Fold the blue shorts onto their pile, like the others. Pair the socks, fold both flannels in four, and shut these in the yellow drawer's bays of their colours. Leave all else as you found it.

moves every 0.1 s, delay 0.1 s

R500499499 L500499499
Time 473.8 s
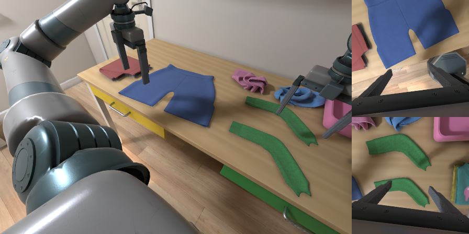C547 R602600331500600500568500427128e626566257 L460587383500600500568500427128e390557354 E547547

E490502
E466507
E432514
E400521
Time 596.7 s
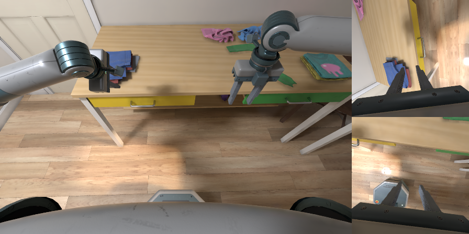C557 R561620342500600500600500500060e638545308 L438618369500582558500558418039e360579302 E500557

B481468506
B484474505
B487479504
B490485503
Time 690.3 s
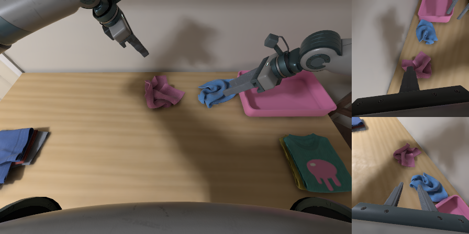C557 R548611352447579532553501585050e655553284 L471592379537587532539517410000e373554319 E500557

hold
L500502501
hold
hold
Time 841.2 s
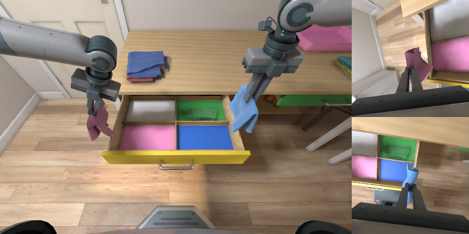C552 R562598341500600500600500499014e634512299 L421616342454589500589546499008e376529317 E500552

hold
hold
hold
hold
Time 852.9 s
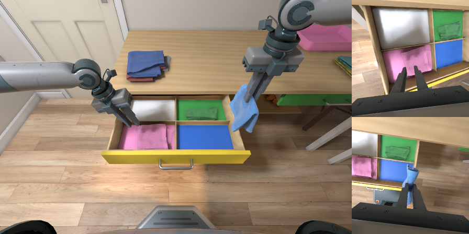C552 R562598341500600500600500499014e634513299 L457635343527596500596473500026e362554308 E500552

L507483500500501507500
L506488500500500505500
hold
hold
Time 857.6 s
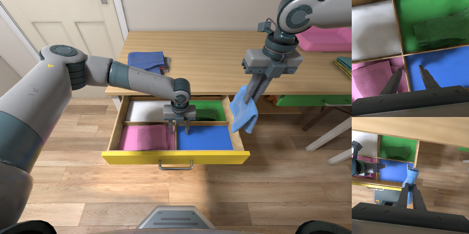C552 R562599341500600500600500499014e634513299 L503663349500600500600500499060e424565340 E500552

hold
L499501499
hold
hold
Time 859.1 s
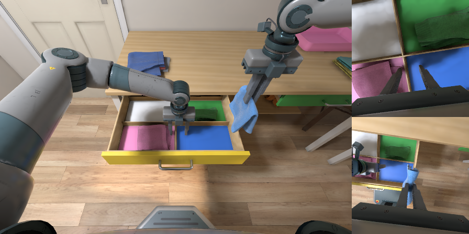C552 R562599341500600500600500499014e634513299 L503665349500600500600500499060e424567339 E500552

hold
hold
L499500499
L499501499
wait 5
L498500500
L496500501
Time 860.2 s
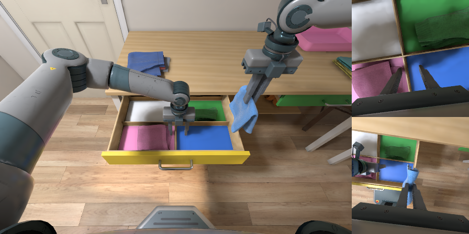C552 R562599341500600500600500499014e634513300 L503666349500600501600500499059e424567339 E500552

L494501502
R499499499 L493501503
L493500504
L493500504
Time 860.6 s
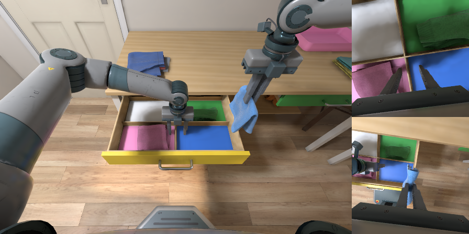C552 R562599341500600500600500499014e634513300 L501666350500600500600500499059e422567339 E500552

L493501504
L493501504
L493500504
L493500504
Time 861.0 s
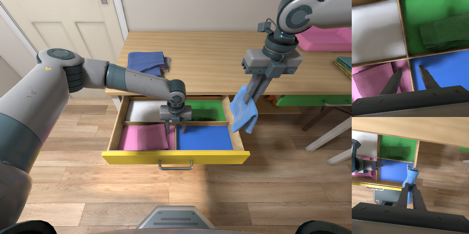C552 R562599341500600500600500499014e634513300 L499666352500600500600500499059e421567339 E500552

L493501504
L493501503
L493501503
hold
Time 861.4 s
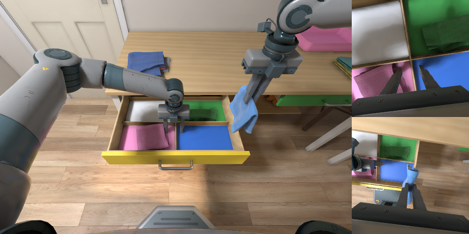C552 R562599341500600500600500499014e634513300 L497666353500600500600500499059e419567339 E500552

hold
hold
L500493500
L500486500
L501477500500499499500
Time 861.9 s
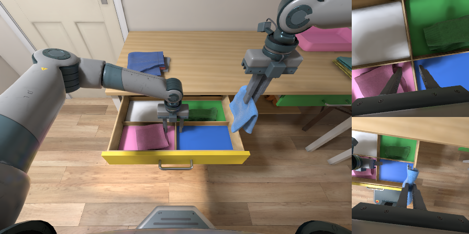C552 R562599341500600500600500499014e634513299 L497665353499600500600501499060e419566339 E500552

L501470500499499499503
L501467498499500499503
L499467497500500500493
L497468496e495479500
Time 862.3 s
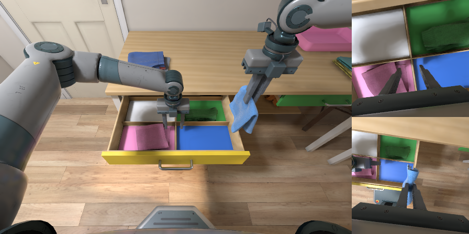C552 R562599341500600500600500499014e634513299 L497655353500600500600500500063e417560339 E500552

L495468495500500500495e495478500
L491468493
L488470490499500500497
L484469488
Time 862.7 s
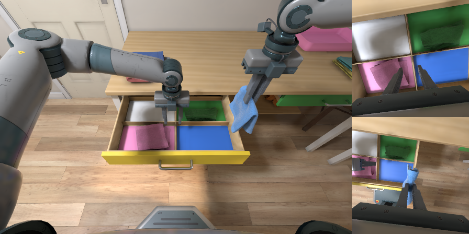C552 R562598341500600500600500499014e634512299 L495641351500600500600500500049e413551338 E500552

L482471485
L481475484
L482479485500500500496
L485484488
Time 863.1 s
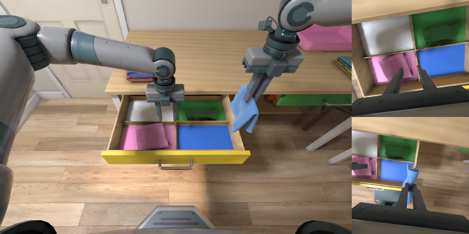C552 R562598341500600500600500499014e634512299 L489633347501600500600499500045e406546336 E500552

L488488490
L493493494
hold
hold
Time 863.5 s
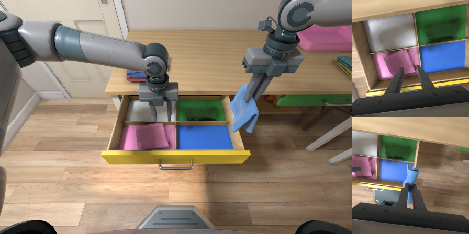C552 R562598341500600500600500499014e634512299 L486629344501600500600499500045e403544334 E500552

L499499499
hold
L498499499500500500497
L490500500
L481500502500500500492
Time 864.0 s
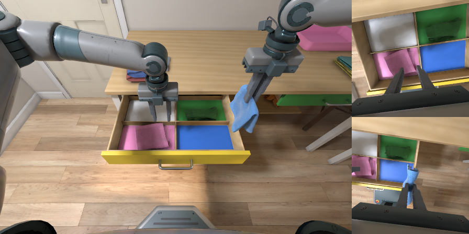C552 R562598341500600500600500499014e634512299 L485629344500600500600500500042e402544334 E500552

L469502503e473500489
L461503503500500500494e468500486
L457505503
L458508503500500500493
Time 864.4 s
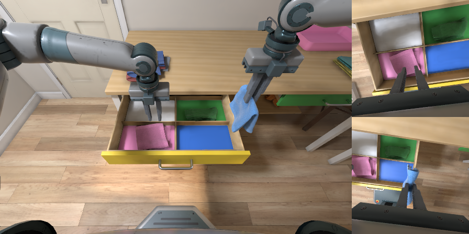C552 R562599341500600500600500499014e634513299 L475631345500600500600500500028e391545329 E500552

L461511504
L464511504500501501493
L467512503
L470514503501500501495
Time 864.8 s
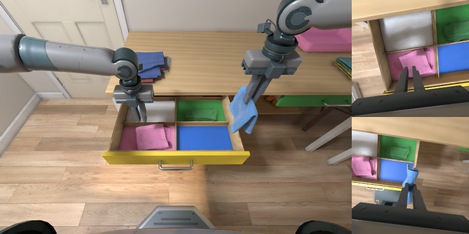C552 R562600341500600500600500499014e634513300 L461635347500600499600500500014e381548323 E500552

L474516503
L477517503500500500500
L480518503e489508492
L482520502
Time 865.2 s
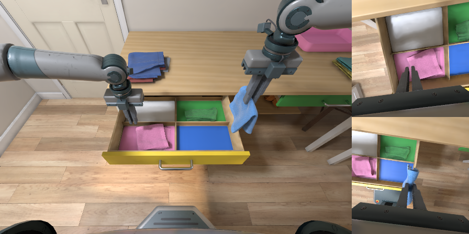C552 R562600341500600500600500499014e634513300 L452641348500600500600500499008e375552319 E500552

L484525501
L487530501501500500503
L490534500501500500503
L494535500501500500497
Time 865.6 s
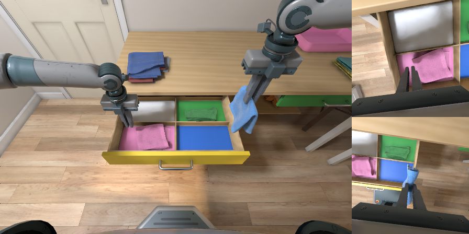C552 R562600341500600500600500499014e634513300 L447651349500600500600500499011e372557317 E500552

L498532499
L500528499e507515504
L501521499500500500500
L501515499
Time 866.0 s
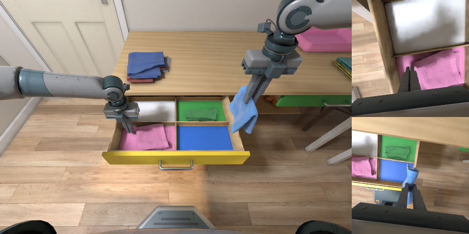C552 R562600341500600500600500499014e634513300 L446662349500600500600500499002e374563318 E500552

L501509499
hold
hold
hold
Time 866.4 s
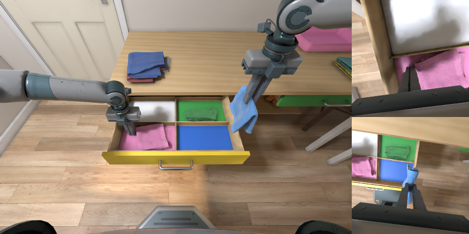C552 R562600341500600500600500499014e634513300 L446666349500600500600500499002e374564318 E500552

L502499499
L504499499
L507498499
L510498500
L511498500
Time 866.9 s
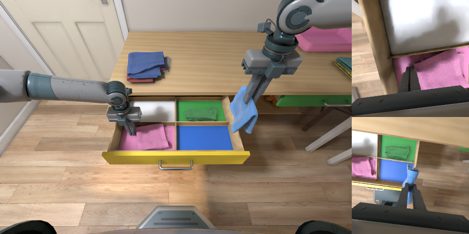C552 R562600341500600500600500499014e634513300 L448665349500600500600500499002e376564320 E500552

L511499500
L511499500
L512498500
L512498500
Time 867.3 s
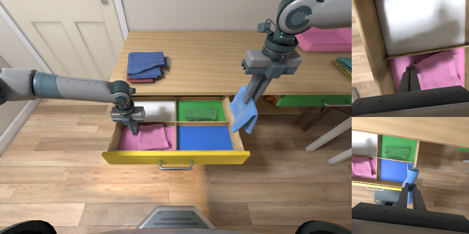C552 R562600341500600500600500499014e634513300 L452665349500600500600500499002e379565322 E500552

L511498500
L511499499
L511499499501500500500
L510499499
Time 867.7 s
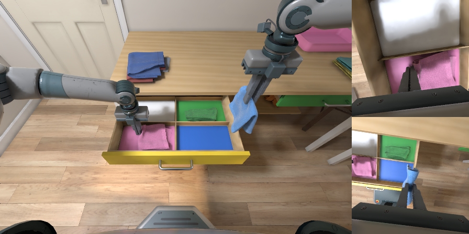C552 R562600341500600500600500499014e634513300 L456665349500600500600500499002e382565324 E500552

L509499499
L507499499
L505499499
hold
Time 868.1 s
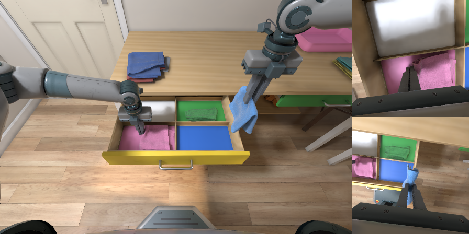C552 R562600341500600500600500499014e634513300 L459665349500600500600500499002e384566325 E500552

L501499499
hold
hold
L492499499
L483498500e489495494
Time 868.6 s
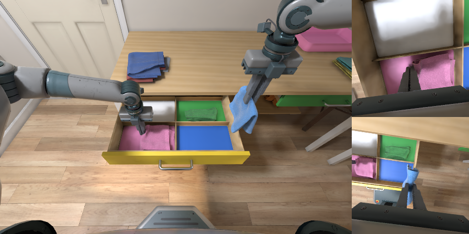C552 R562600341500600500600500499014e634513300 L459665349500600500600500499002e384566325 E500552

L475497499
L474494499499500500500
L480492497
L490490496
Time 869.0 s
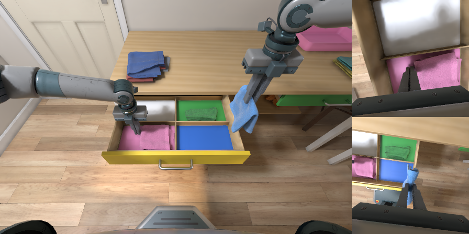C552 R562599341500600500600500499014e634513299 L451663349500600500600500500002e377563321 E500552

L497487495
L500483495
L500478495
L501475495
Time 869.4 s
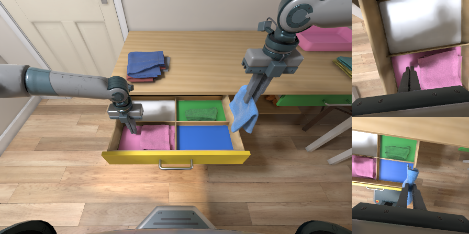C552 R562599341500600500600500499014e634513299 L450657348500600500600500500002e375560320 E500552

L504470495
L506467494e501480502
L510463494
L512461494
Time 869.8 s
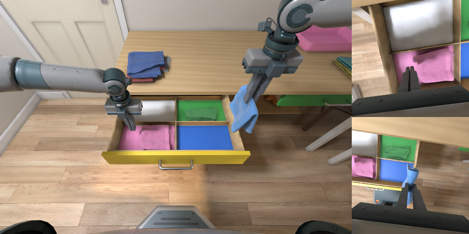C552 R562599341500600500600500499014e634513299 L451648346500600500600500500002e375553320 E500552

L514461494
L514463494
L512470494
L510477495
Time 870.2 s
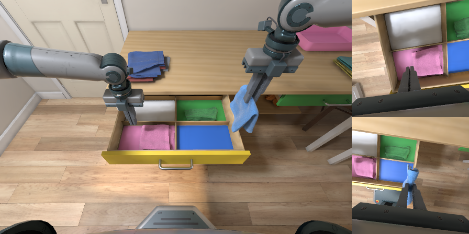C552 R562599341500600500600500499014e634512299 L457633344500600500600500500002e377546321 E500552

L506487497
hold
hold
L500499499
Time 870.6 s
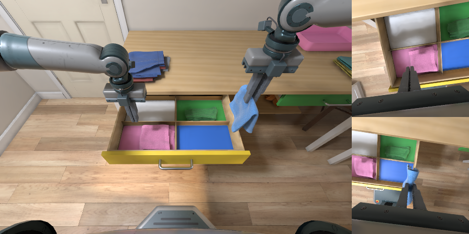C552 R562599341500600500600500499014e634512299 L458630344500600500600500500002e378544322 E500552

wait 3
R503499499500500499500 L493498494
R506499499500500497500 L486497488
R511500498500500494500 L478495482e477496483
R514501498500500492500 L473494478e474495479
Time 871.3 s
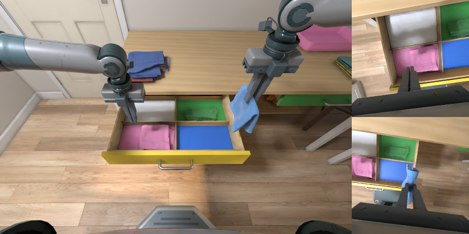C552 R564599341503600500600497499014e634512299 L454629340500600500600500500002e374544318 E500552

R516504498500500491500 L471492477e471495476
R516506499500500491500 L471492477500500500500e472497475
R515507499500499491500 L472491478
R514508499500499491500 L474492478
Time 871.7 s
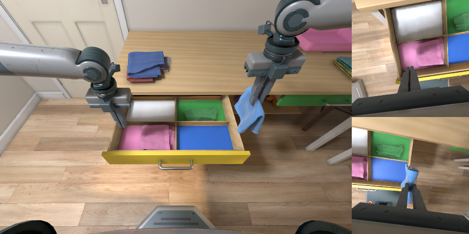C552 R570602341514599499599486499014e632511301 L444627333500600500600500500002e364543309 E500552

R513509499500500491500 L476492480
R513510499501500491500 L478493481
R512511499501500491500 L481494483500500500500
R512511499500500491500e491507513 L483495485
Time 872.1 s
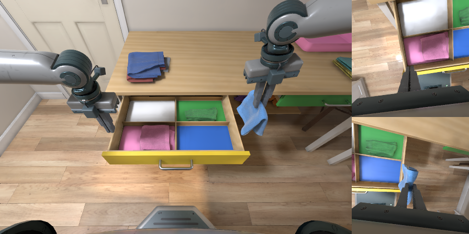C552 R575606340524597500597476499012e630511304 L436625326500600500600500500002e356543301 E500552

R510512500500500491494e492512514 L486495488
R509513500500500491495e491514515 L489495490
R507514500500499491495 L492496493
R506514499500499491495 L494497495
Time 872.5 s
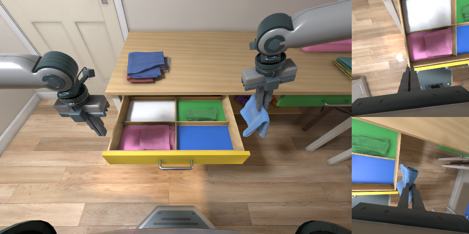C552 R578609341534594500594466500009e627515309 L432623323500600500600500500002e352543295 E500552

R505515499500500491500
R504517499501500491500e487515518
R504521500500500492500e489524520
R504525500500500492500e488526520
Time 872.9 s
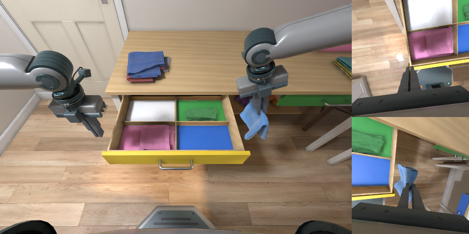C552 R579616341545590500590455500009e622519315 L431623322500600500600500500002e352543294 E500552

R504527500500500492500e484522520
R503528499501500492500e481519520
R502525499501500492500
R502523498500500492500
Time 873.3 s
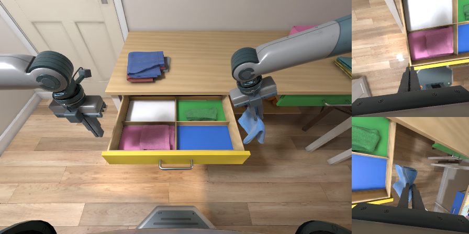C552 R580625341552586500586448500009e616527321 L431623322500600500600500500002e352543294 E500552

R500520498500499493500
R496518498500499494500
R490515498500500494500
R484512498500500495500
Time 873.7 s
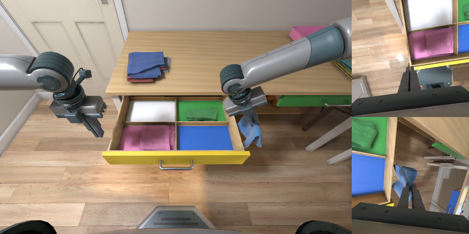C552 R579634340559580500580441500009e609532327 L431624322500600500600500500002e352543294 E500552

R487507499500500496500 L500499499
R493503499
hold
hold
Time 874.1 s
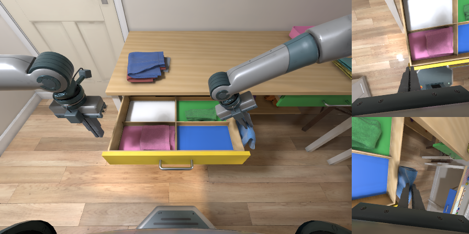C552 R576636340562578500578438500009e604535330 L431624322500600500600500500002e352543294 E500552

hold
hold
L501499499
R501499500
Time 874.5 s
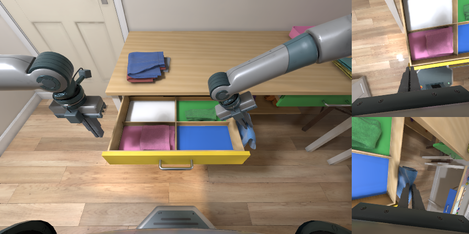C552 R576636340562578500578438500009e604535330 L431624322500600500600500500002e352543294 E500552

hold
L501499499
hold
hold
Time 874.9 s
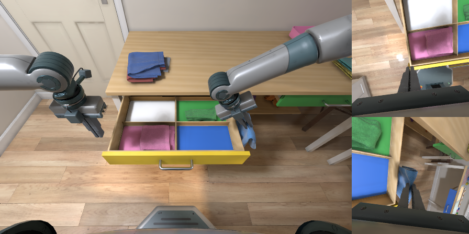C552 R576636341562578500578438500009e604535330 L431624322500600500600500500002e352543294 E500552

R492503499500500498500
R483507500500500496500
R476511500500500494500
R476512500500500494500
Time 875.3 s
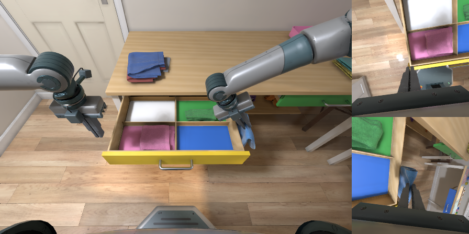C552 R571638341565576499576435500009e597537334 L431624322500600500600500500002e352543294 E500552

R478513499e465514513
R479514498501500497500
R480514498
R480514498500500498500
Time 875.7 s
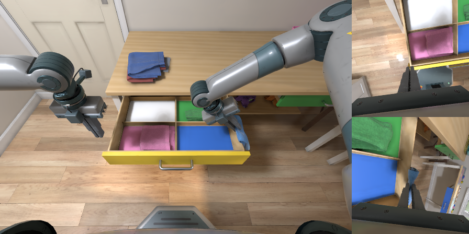C552 R564643341568573500573432499009e585542338 L431624322500600500600500500002e352543294 E500552

R480513499
R479513499500499498500
R479513499
R479514499
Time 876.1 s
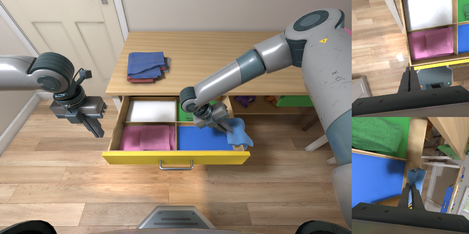C552 R556648340570571500571430500009e576548340 L431624322500600500600500500002e352543294 E500552

R479514499500500499500
R480515500
R480515500
R480515500
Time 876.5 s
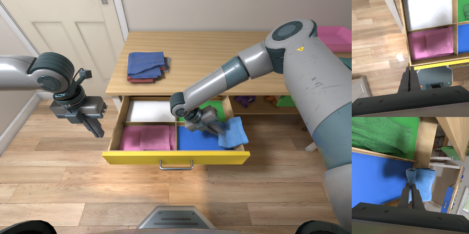C552 R549653341571571499571429500009e568554341 L431624322500600500600500500002e352543294 E500552

R480514500
R479512499e477513500
R478510499e476510500
R476508499
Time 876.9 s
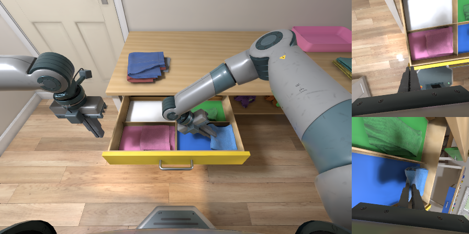C552 R541659341571571499571429500009e560559341 L431624322500600500600500500002e352543295 E500552

R476507499
R476504500
R476504499
R476503499
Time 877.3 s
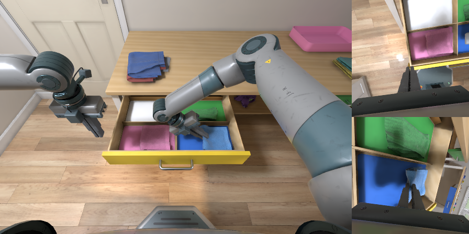C552 R533660341571571500571429500009e553561341 L431623322500600500600500500002e352543294 E500552

R477502499
R479501499
R484500499
R488500500
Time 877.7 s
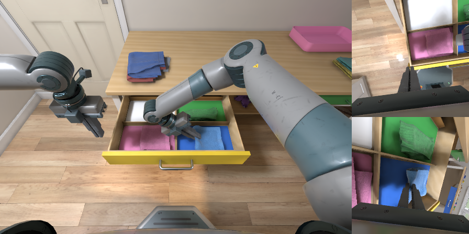C552 R525661341571571499571429500009e546564340 L431623322500600500600500500002e352543294 E500552

hold
hold
R500500499
hold
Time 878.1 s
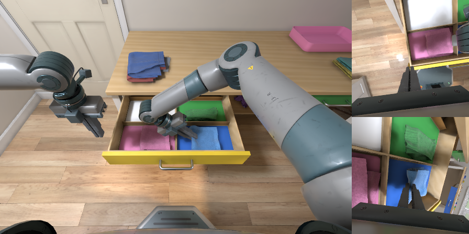C552 R522661341571571500571429500009e545564340 L432623322500600500600500500002e352543295 E500552

hold
R502498499
R503497499500500500514
R504496500500500500508
R504496500500500500503
R504496499
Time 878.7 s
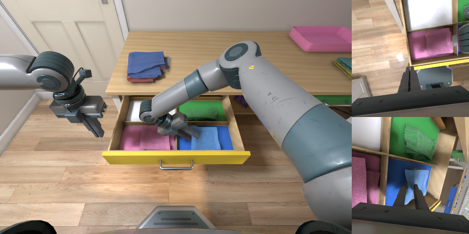C552 R523660341571571500571429500022e545564340 L432623322500600500600500500002e352543295 E500552

hold
R502498498
R502498499
hold
